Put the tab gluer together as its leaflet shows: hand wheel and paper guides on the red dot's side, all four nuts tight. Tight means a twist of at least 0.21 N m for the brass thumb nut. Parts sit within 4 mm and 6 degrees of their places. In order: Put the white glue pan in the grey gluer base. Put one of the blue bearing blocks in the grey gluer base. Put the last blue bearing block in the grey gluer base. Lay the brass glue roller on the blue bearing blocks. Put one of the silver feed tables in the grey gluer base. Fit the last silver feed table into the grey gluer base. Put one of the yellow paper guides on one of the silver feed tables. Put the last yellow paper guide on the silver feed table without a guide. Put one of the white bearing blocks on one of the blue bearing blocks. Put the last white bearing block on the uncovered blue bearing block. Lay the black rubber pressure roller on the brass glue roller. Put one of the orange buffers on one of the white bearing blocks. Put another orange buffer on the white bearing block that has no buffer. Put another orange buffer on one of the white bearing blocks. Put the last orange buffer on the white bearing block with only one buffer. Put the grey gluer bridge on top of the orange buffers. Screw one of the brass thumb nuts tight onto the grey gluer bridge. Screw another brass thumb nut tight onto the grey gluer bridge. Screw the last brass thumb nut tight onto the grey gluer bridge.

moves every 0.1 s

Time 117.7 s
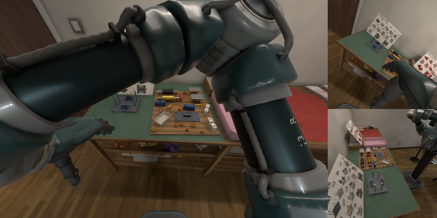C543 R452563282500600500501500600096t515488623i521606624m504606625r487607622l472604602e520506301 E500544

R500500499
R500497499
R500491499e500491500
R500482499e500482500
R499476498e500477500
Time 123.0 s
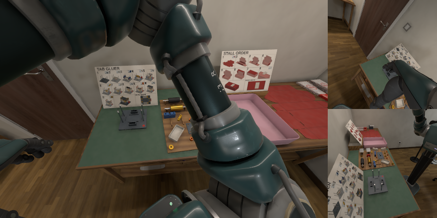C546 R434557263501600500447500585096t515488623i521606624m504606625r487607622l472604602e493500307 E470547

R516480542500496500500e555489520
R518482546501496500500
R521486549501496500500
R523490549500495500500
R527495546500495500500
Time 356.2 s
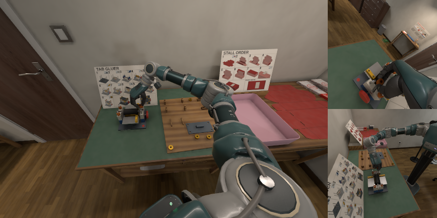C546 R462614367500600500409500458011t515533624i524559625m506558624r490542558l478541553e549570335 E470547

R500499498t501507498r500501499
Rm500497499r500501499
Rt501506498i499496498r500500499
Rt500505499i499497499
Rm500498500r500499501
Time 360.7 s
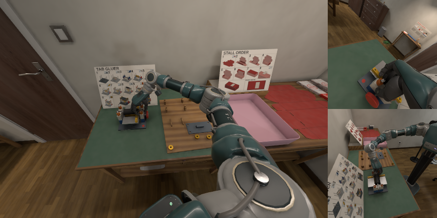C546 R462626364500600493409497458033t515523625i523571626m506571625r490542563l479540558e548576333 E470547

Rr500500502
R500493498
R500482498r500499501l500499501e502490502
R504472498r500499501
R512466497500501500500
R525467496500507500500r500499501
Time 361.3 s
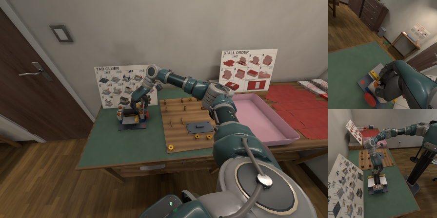C546 R465616364500600493409497459034t515522625i523571626m506571625r490541565l478539560e551571334 E470547

R541474494500515500500
R552483492501522500500
R556489491501527499500
R554493490501530499500
R551498490500532500500
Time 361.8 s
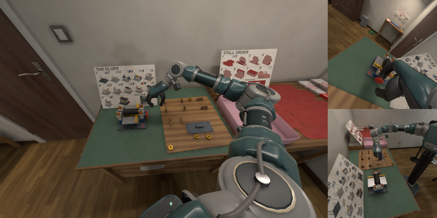C546 R487607361498600495400498493034t515522625i523571626m506571625r490540566l478539560e581564320 E470547

R549501491500533500500
R548503492501533499500
R547505491501532499500
R546507491500532499500
R546510492500533499500
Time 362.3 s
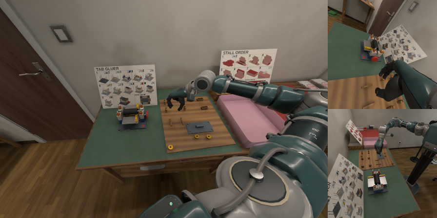C546 R513609357497600498414498550034t515522625i523571626m506571625r490540566l478539560e603552297 E470547

R546513492500533498500e519481462
R547515491500533498500e515485464
R548518492500533499500
R548522492500531499500
R546525493500528499500
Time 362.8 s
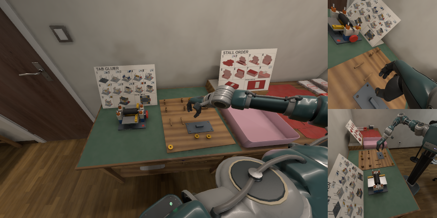C546 R541618353499600500462499593034t515522625i523571626m506571625r490540566l478539560e610543280 E470547

R541526494500522499500
R535527496500516499500
R524526497500510499500
R513523498
R504516498
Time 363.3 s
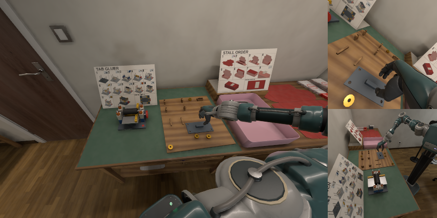C546 R557631351500600500488500599034t515522625i523571626m506571625r490540566l478539560e611542276 E470547

R500508498
R499502499
hold
hold
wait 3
R499500500
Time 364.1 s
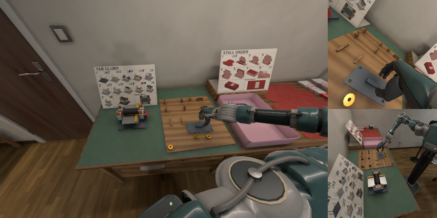C546 R557634351500600500487500599034t515522625i523571626m506571625r490540566l478539560e611543276 E470547

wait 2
R499499499
hold
R499500499t500503499i500498499m500498500
R497505499t500505499i500497499
R495511499500501499500t500502500i500498500
R494514499t500503500i500499500
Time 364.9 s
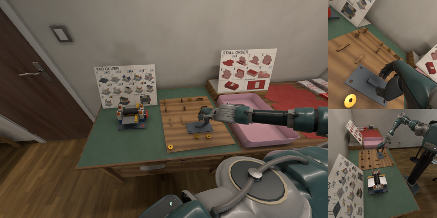C546 R556635351500600500487500599028t515526624i523569625m506569625r490540566l478539560e611544279 E470547

R494515499t501508499i500496500m500496499r500500498l501501498
R496516499t500499500i501500500m500499500r500500501l501500500
R498516499i500501500r500500501
R499513499m500502501l500500501
R499508499
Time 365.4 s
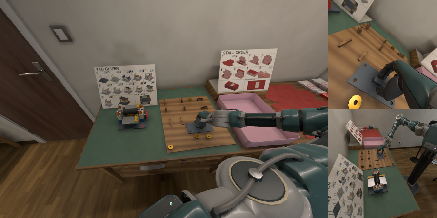C546 R555644351501600500488500599027t515526624i524568625m506568625r490540566l479539560e609547283 E470547

R500504498
hold
hold
hold
Rt500505500i500495500m500494500
Ri500491500
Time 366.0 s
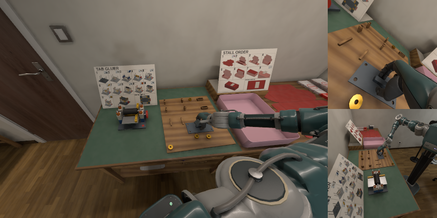C546 R555645351501600500488500599028t515525624i523568625m506568626r490540566l479539560e609548284 E470547

Rt500505500i500496500m500494499
Rt500504500i500495500m500495500
Rt500503500i500499500m500496500
Rt500504500i500500499m500501500
Rt500504499i500497499m500498499
R499500499t501512496i499493498m500493497r500500497l500500498
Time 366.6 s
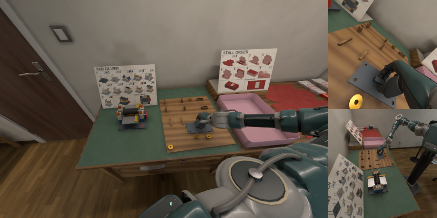C546 R555645351501600500488500599013t515533624i524561625m506561625r490540566l479539559e609548284 E470547

Rt502520492i498489496m499489495
Rt502520492i498489496r500500497l501500497
Rm499490496r500500497
Rt502521493i498489497m500489496r500500497l501501498
R499494499t503521492r500500497l500500498
R499487499t503520492r500500497l500500498
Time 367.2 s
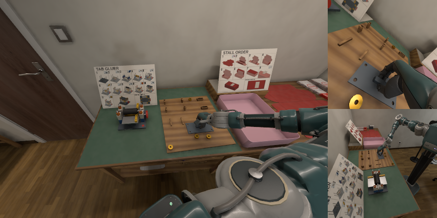C546 R555645351501600500488500599011t515534624i523560625m507559625r490540561l479540555e609548284 E470547

R497477499t502518494i499490497m499491496l500500498e504497488
R494468500t501515495i499492497m499493496r500501497l500501498
R483463502t501512496i499493497m499494497l500501498
R470465504t501511497i499494498
R458469507500501500500t501510497m500495498r499501499l500501499
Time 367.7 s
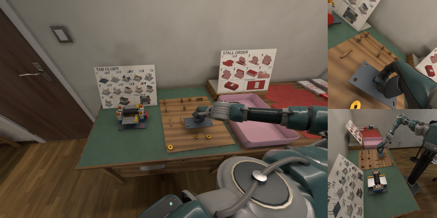C546 R548630352501600500488500599011t515533624i523560625m506559625r491541557l479541552e610547281 E470547

R452473509t501512496l500501499
R450477510r499502499
R449480509
R448482509
R447483510
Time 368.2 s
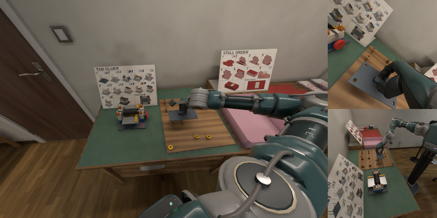C546 R522619357501600500489500599011t515533624i523560625m506560625r490543556l478542551e600555301 E470547

R447484510500501501500
R448485510
R448487509e457507538
R447488509
R446489510
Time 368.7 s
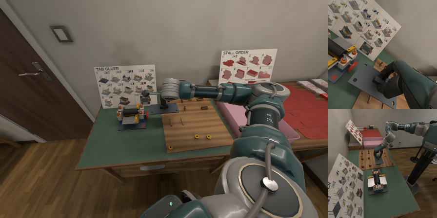C546 R495612363500600500490500600011t515533624i523560625m506560625r490543556l478542551e579561323 E470547

R447490510
R447491510500501500500
R447492510
R447493509
R449495508e452500512
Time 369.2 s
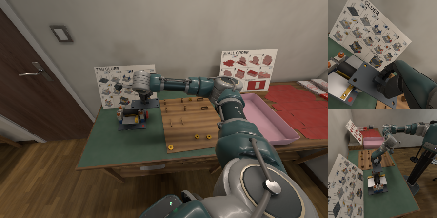C546 R467608370501600499491501600011t515533624i523560625m506560625r490543556l478542551e552564335 E470547

R453498507e455500508
R459501507e460501505
R469507504e471504502
R482512502e483507500
R492511500e491505500
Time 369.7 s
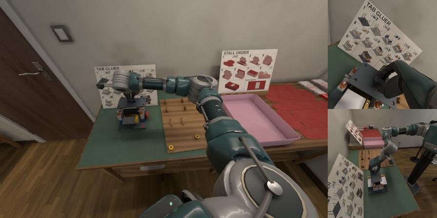C546 R449610373501600500491501600011t515533624i523560625m506560625r490543556l478542551e533565338 E470547

R498505499
hold
hold
Ri499493497m500494497
hold
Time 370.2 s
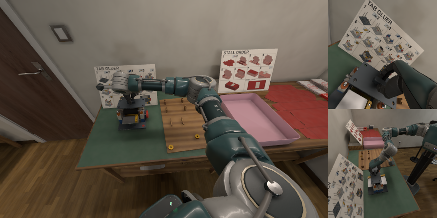C546 R448612374500600500491500600011t515533624i523560625m506560625r490543556l478542551e533565338 E470547

R500499499
Rt501514496i499493498
Rt502515495i499492498m499493497
R497499496501501500500t502516495
R493500491502501500500i499491497m499492497
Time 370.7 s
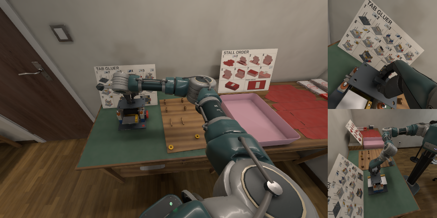C546 R448612374500600500492500600011t515533624i524559625m506560625r490543556l478542551e532565338 E470547

R491501488502501500500t501515495
R492501490502501500500t501514496i499492497m499493497
R496501494t501513496
R498501496t501512497i498493498
R499501498t502512497i498494498m500494498
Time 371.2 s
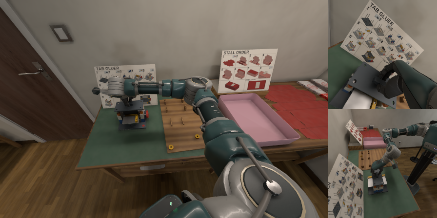C546 R445613370500600503493497600011t515533624i524559625m506559625r490543556l478542551e530566337 E470547

R499501498t502511497m500495498
R500502499i499494498
R500502499t501509497i500495498m500496498
R500503499
R500503498t501508498m500497499
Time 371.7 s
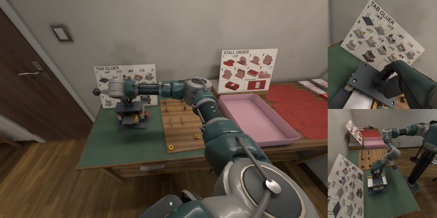C546 R445615370500600503493497600012t515532624i524559625m506559625r490543556l478542551e529567337 E470547

R500503498t501510497
Rt501512497m500495498
hold
Ri499494498
Rt501510497
hold
Rt501509497
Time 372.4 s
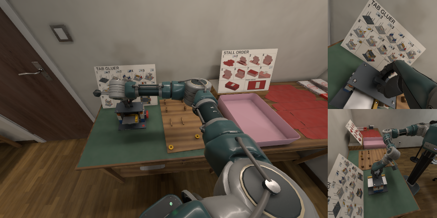C546 R445616370500600503493497600012t515533624i524559625m506560626r490543556l478542551e530567337 E470547

Ri499495498
Rt501509498i499495499
Rt502510497
Rt502512497i498494498
R500498498t501510497
Rt501509497i499495498m500496498
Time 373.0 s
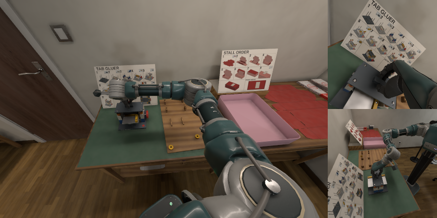C546 R445616370500600503493497600012t515532624i523559625m506559626r490543556l478542551e530567337 E470547

Rt501508498
Rt501509498
Rt501511497i499494498
hold
R500503499t501510497
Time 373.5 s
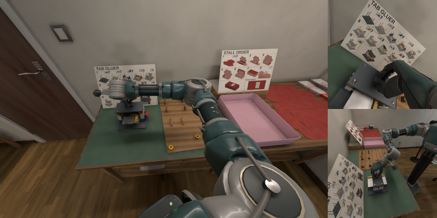C546 R445616370500600503493497600012t515532624i524559625m507559625r490543556l478542551e530567337 E470547

R500507498i499495498
R500508498
R499506498
R499503499
hold
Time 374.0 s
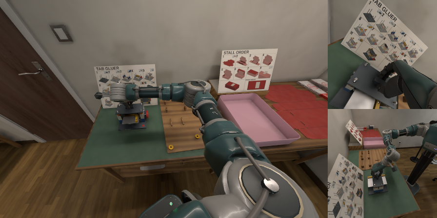C546 R445620370500600503493497600010t515534624i524558625m507559625r489543556l478542551e529569337 E470547

Rt501510497i499495499m499494498
Rt501512497
Rt501512496i499494498
Ri499494498
Rt501511497i499495499m500495498
Rt501510498
R500501498t501507498i500496499m500496498
Rt500503499i500499499m500499499
Rt500500499i500501500m500501500
Rt500499500i500501500
Rt500498500i500502500m500502500
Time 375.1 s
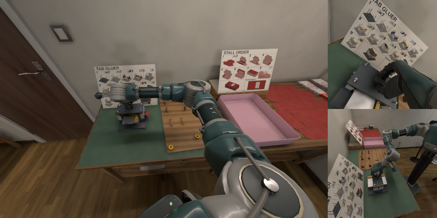C546 R445620370500600503493497600014t515531624i524560626m507561626r489543556l478542551e529569337 E470547

Rt500497500i500502500m500502500
Rt500495500i500506500m499507500r500499501l500499501
Rt500495500i500507500m500507500r500499502l501498503
Rr500498506l501498505
Rr500499504l500499504
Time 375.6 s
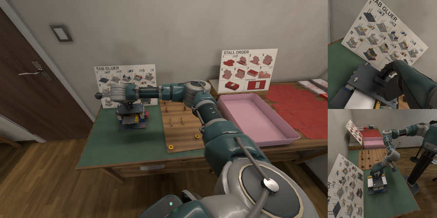C546 R445620370500600503493497600028t515525624i524568626m506568626r490541559l479540554e529569337 E470547

R500497499r501497504
R500489499r501498503l500500502
R501480497r500499503
R510477490500497500500l500500502e513486502
R520479482500493500500e527488501
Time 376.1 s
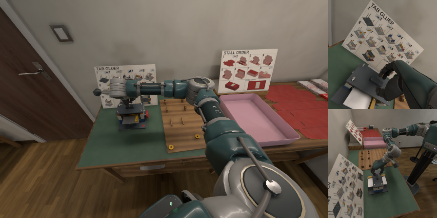C546 R446614368500600503491497600029t515525624i524568626m507569626r490539564l478539558e532566337 E470547

R532488475500486500500r500501501l500500502e544495497
R537496469500479500500r500501501l501500501e555497493
R539502467500473499500r500501501l501500501
R538504467499470499500
R536506468499468499500
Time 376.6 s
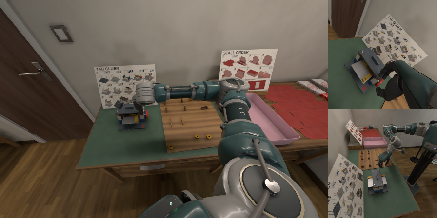C546 R467612352499600502449498586029t515525624i524568626m507569626r490540566l479539560e559564333 E470547

R534507469499468500500
R533508470499468500500
R533509472499468500500
R533510472499468499500
R533512472500469499500
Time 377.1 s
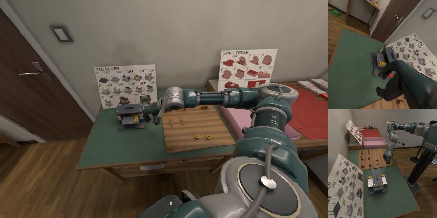C546 R484617337500600501410499543029t515525624i524568626m507569626r490540566l479539560e585561318 E470547

R534514471500469500500
R535516471499469500500
R535519471499471500500
R533522473500475499500
R527524477500481499500
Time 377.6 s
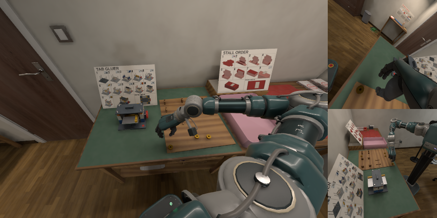C546 R502626322500600501400500494029t515525624i524568626m507569626r490540566l479539560e599557303 E470547

R520524483500488500500
R512523490499494500500
R506520495
R501512498
hold
